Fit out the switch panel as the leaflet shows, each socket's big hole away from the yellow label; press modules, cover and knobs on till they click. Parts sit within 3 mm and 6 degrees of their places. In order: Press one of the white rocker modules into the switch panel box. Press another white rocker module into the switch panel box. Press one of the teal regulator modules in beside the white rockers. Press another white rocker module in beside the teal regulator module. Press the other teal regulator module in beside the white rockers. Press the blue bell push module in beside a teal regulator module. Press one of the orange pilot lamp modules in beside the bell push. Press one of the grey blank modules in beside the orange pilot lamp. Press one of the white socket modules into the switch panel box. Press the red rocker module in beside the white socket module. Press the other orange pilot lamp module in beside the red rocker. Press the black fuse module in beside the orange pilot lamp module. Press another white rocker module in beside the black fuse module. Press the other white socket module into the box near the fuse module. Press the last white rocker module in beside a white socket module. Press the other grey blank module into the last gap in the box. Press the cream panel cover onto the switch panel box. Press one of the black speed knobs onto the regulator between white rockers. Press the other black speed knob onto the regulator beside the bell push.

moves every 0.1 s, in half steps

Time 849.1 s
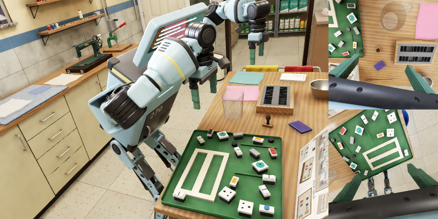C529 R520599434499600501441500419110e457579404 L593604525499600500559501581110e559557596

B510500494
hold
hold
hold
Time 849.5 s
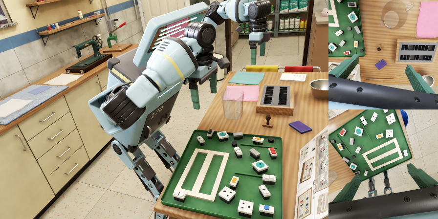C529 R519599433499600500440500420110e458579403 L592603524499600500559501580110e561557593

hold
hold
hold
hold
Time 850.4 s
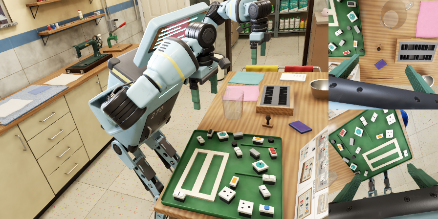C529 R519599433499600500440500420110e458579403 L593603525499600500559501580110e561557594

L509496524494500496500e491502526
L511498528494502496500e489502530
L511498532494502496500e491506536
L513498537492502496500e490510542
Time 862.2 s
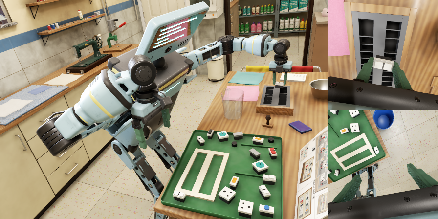C529 R476609405499600501440500420110e408590396 L642663575500600500585500447044e576607616

L563516577500482498500
L553522564500484498500
L540524548502488498500
L529522535502492500500
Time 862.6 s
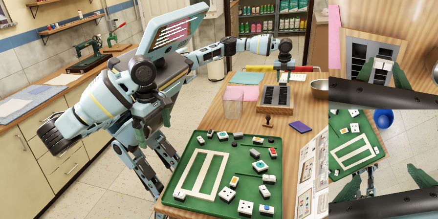C529 R476609405499600501440500420110e408590396 L652668588500600500590500457044e579609612

L519516521500494500500
L512508510
L506502504
hold
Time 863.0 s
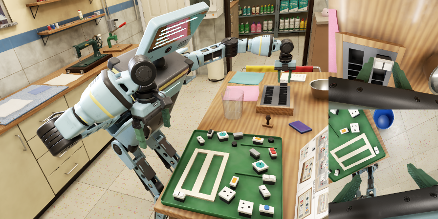C529 R476609405499600501440500420110e408590396 L655670591500600499591500458044e580610609

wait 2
L500492500
L498486500502500500500
L498490496
L496500494502500502500
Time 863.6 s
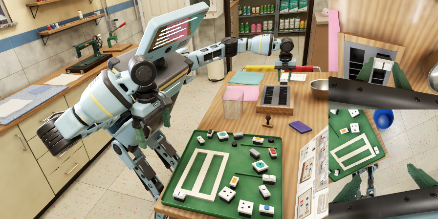C529 R476609405499600501440500420110e408590396 L654668590500600500591500458044e580609609

L498506494
L498508498
hold
hold
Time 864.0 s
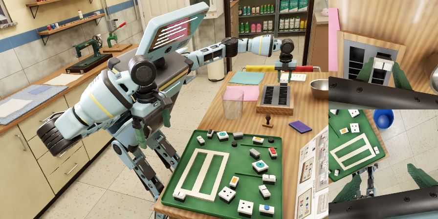C529 R476609405499600501440500420110e408590396 L654669589499600501591501458044e580610609

hold
hold
L502508500500498500500
L504516502
L502516502
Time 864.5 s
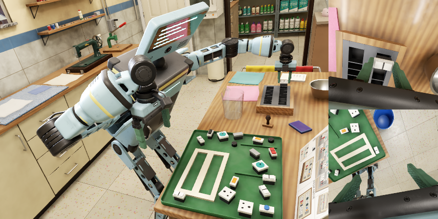C529 R476609405499600501440500420110e408590396 L654671590499600501591501459044e580610608

L502514500500500498500
L500514500
L500516500
L500520500
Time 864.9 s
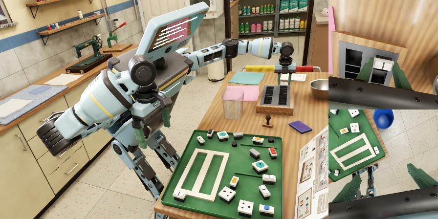C529 R476609405499600501440500420110e408590396 L654674590500600501591500459044e580611609

L500524500
L500526500
L500526500
L500524500
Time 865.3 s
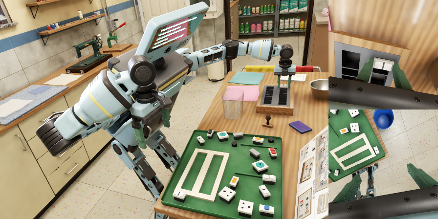C529 R475609405500600501440500420110e408590396 L655677590501600501591500459044e580613608

L500522500
L500510502e502496498
L500500502
L500498500
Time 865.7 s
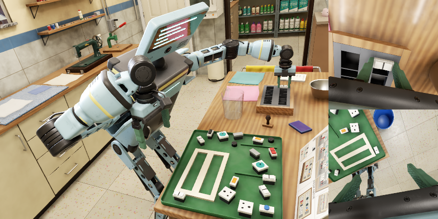C529 R475609405499600501440500420110e408590396 L655678590500600501591500459044e581612608

hold
hold
hold
L500498500500500500514
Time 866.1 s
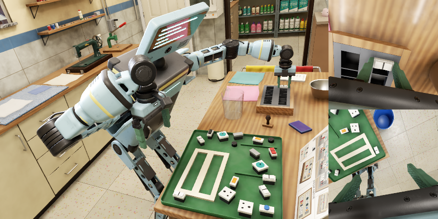C529 R476609405499600501440500420110e408590396 L655678590500600500591500459044e580612608

hold
hold
hold
L500496500
L500476500
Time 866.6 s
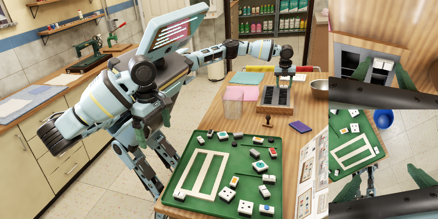C529 R476609405499600501440500420110e408590396 L655677590500600500591500459058e580612608

L496456496500496500500
L481448475500484500500
L464454451500472500500
L451468430500466500500
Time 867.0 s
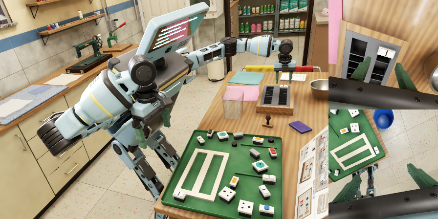C529 R476609405499600501440500420110e408590396 L651668584500600501595500470058e579609612

L443486420498462500500e489488514
L439496415498462500500e494486508
L437500415498462500500
L435502417498462502500
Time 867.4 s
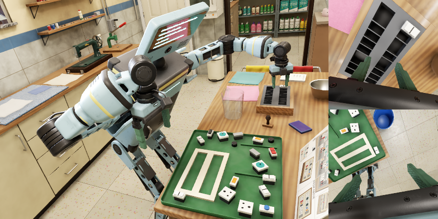C529 R476609405499600501440500420110e408590396 L638666567501600501600499497058e577607614

L435500417498462502500
L435500419498462502500
L433502419498462502500
L431502421498462500500e511488474
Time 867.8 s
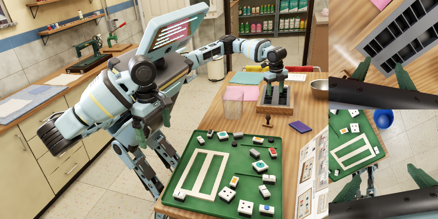C529 R476609405499600501440500420110e408590396 L624666550500600500597500525058e578606612

L429502423500460500500e511484472
L427500425498460502500e513486467
L425500427498462502500
L425500431498462502500
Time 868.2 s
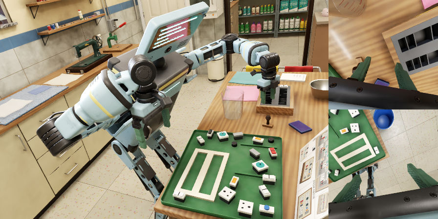C529 R476609405499600501440500420110e408590396 L608666534500600501586499552058e581603605

L423502433498462500500
L419500435498462500500e512482454
L416500437500462502500
L414500443500462502500
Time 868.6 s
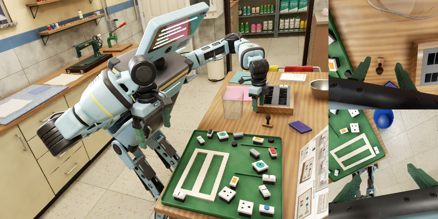C529 R476609405499600501440500420110e408590396 L591666519501600501568499573058e584600595

L410502446498462502500
L408500452498462502500e506484444
L406498458500462502500e504480442
L403498464500462502500e502482442
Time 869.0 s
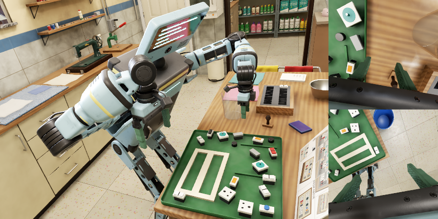C529 R476609405499600501440500420110e408590396 L572666509500600501545499589058e586597583

L401500470498462500500e498482438
L399500472498462500500e497482434
L399500474500462502500e493480428
L399502474500460502500
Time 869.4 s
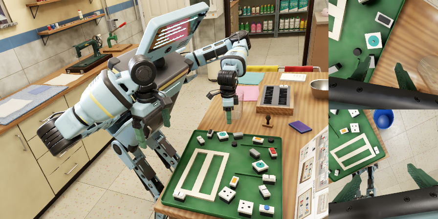C529 R476609405499600501440500420110e408590396 L550666503501600501518499598058e585593568

L401502474500460502500
L401510474500462502500
L405518474500462502500
L415526477500466502500e471496415
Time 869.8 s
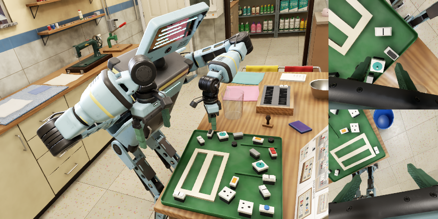C529 R476609405499600501440500420110e408590396 L529668497501600501489499599058e581591549

L429530481500470502500
L444528488500476502500
L460522490498482500500
L476514493498490500500
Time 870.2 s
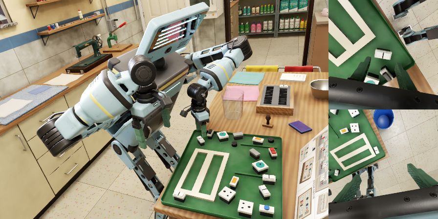C529 R476609405499600501440500420110e408590396 L517674494500600501471500596058e575592535

L486510497500494502500
hold
L500502500500500500500
hold
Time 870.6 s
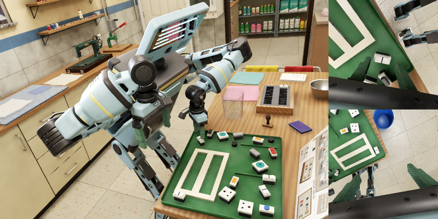C529 R476609405499600501440500420110e408590396 L515675493500600501469499595058e574593534

hold
L502514498
L504528496
L504532498
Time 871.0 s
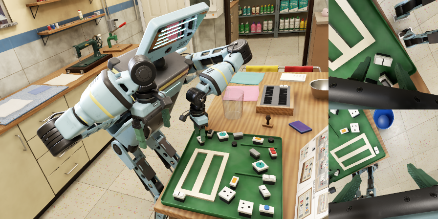C529 R476609405499600501440500420110e408590396 L516679493500600501469499595058e574595533

L502528500
L500520500
L498510500
L500504500
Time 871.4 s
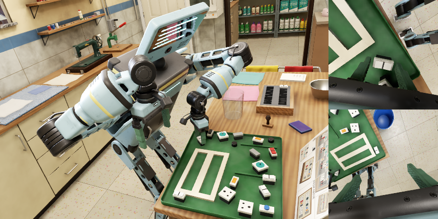C529 R476609405499600501440500420110e408590396 L516683493500600501469499595058e575597532

L500502500
hold
L500500500500500498460
L500500500500500498460
L500500500500500500460
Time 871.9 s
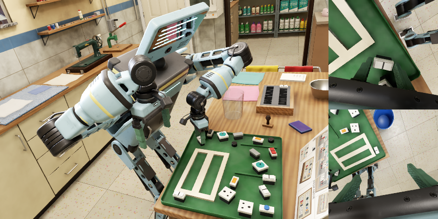C529 R476609405499600501440500420110e408590396 L516683493501600501469500595045e574597531

L500500500500500500460
L500500500500500500490
L500500500500500500490
L500500500500500500490
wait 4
L500478500
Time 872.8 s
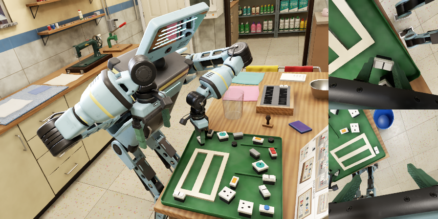C529 R476609405499600501440500420110e408590396 L516683493501600501469500595044e574597531

L502454500
L508430500498508500500e505454530
L516420505500520500500e506450540
L540426510500528500500e516464559
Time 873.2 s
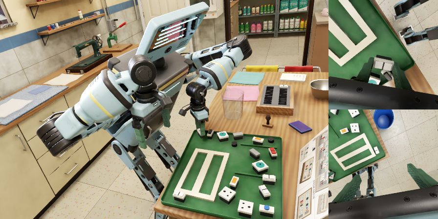C529 R476609405499600501440500420110e408590396 L517669493501600500475500597044e575589537

L565442515500534500500e527484577
L585464519500536498500e533498587
L593484522500536498500e531510587
L595494524500536498500e527520585
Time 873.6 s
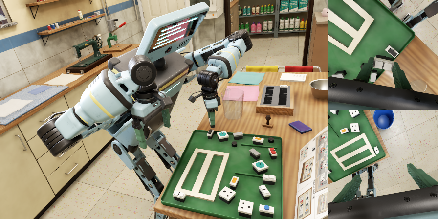C529 R476609405499600501440500420110e408590396 L534661497501600499501501600044e581588555

L597498524500536498500e521520583
L597502526500536498500
L595502528500538498500
L593500530500538498500
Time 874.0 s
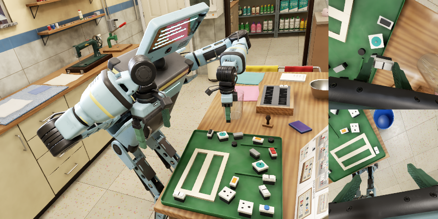C529 R476609405499600501440500420110e408590396 L554661503500600499528501596044e585593573

L595500532500536498500
L593500532500536498500e500516562
L593502536500536498500e496514554
L591500538500538498500e494512552
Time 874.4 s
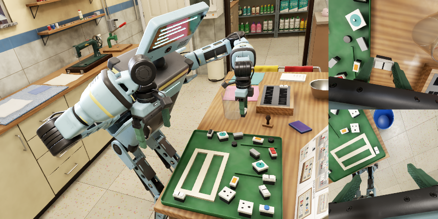C529 R476609405500600501440500420110e408590396 L574661510500600498553501585044e585597587

L590502540502538498500
L590498542500536498500
L588500546500536498500
L586500549500536498500
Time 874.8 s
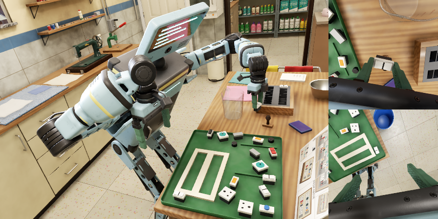C529 R476609405499600501440500420110e408590396 L593661519500600498574501568044e584601597

L582502553502538498500e491508534
L580502557502538498500e491506530
L578500559500536498500e491510530
L573500565500536498500e491512530
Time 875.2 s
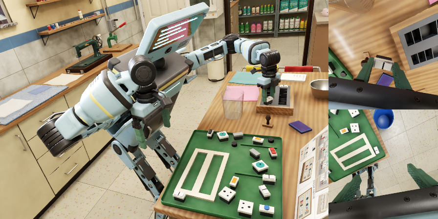C529 R476609405499600501440500420110e408590396 L611661531500600498589501545044e582603604

L571500569500536498500e489508530
L565500575502536498500e489506528
L561500577502538500500e489506526
L559500578500538500500
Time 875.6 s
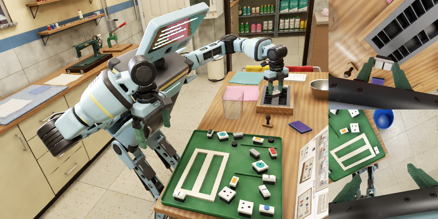C529 R476609405499600501440500420110e408590396 L625661547499600498598501519044e579605610

L559502580500536500500
L559502580502536498500
L559500578502536498500
L557506578502536498500
